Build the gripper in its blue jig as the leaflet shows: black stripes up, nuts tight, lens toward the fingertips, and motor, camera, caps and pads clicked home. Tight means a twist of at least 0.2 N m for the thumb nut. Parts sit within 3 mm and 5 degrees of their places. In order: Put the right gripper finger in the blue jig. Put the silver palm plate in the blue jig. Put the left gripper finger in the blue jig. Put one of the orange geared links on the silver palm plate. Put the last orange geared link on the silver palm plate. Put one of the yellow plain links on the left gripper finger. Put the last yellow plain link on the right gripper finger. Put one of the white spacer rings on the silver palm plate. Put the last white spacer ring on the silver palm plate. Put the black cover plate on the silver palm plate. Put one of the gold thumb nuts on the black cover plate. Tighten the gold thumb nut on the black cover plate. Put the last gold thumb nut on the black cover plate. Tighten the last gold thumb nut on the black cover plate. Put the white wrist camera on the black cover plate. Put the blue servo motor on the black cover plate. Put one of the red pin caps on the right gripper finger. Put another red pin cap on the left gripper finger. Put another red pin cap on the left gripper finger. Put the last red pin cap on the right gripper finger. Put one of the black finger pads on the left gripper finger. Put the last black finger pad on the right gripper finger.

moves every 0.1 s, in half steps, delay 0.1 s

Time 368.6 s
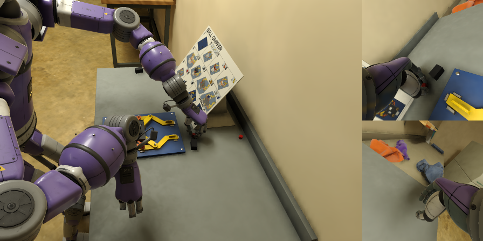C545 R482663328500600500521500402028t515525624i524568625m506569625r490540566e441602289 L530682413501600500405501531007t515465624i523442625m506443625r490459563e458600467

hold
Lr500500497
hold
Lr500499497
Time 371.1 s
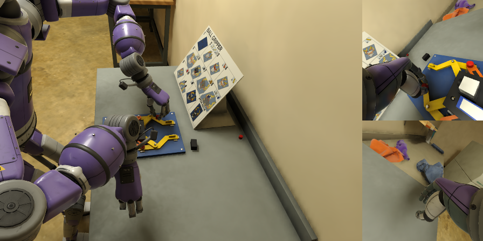C545 R482663328500600500521500402028t515525624i524568625m506569625r490540566e441602289 L486669425501600500405501531007t514465624i523443626m506443626r490457556e441592502

L432504519e473508530
L457514514
L477518509
L491514506
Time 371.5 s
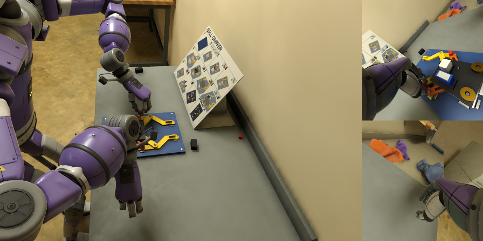C545 R482663329500600500521500402028t515525624i524568625m506569625r490540566e441602289 L473670428501600500405501531007t514465624i523443626m507443626r490457556e436594506

hold
L500500500
hold
hold
hold
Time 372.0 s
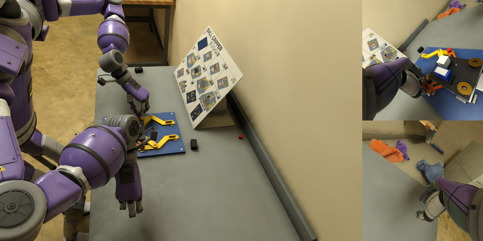C545 R482663328500600500521500402028t515525624i524568625m506569625r490540566e441602289 L472671429500600500405500531007t514465624i523443626m507443626r490457556e436594506

L503504499502500501500
L503506499
L502506501
L502506501
L500506500501500498500
